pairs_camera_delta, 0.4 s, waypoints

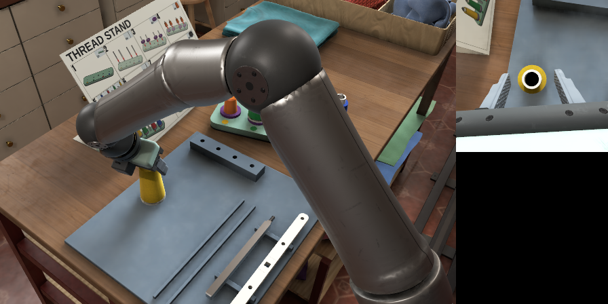R -171 27 920, 17 32 93, 93 26 -26, 64. Base. Camera 762, 1 -73 -68

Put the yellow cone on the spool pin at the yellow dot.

position x=+0 y=+12 z=+11 rotation rx=+0.0 ry=-0.1 rz=+0.1 | base forward=+0 left=+0 turn_left=+0.0
